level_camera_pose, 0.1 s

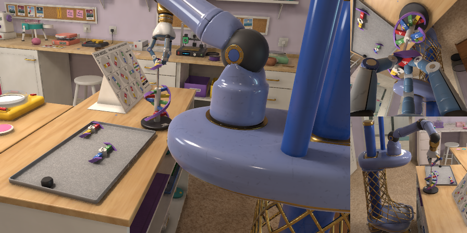R -41 244 1170, -4 93 -35, 99 0 -12, 6, tips 0 -22 146, 5 2 146, -5 2 147. Base. Camera 1270, 2 38 93, 100 -4 0
R490561542496593465599500488006t500500500i500500500m500500500 B500500500

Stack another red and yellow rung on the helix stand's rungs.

R490562543497593462599498488013t500515493i480489485m521488484
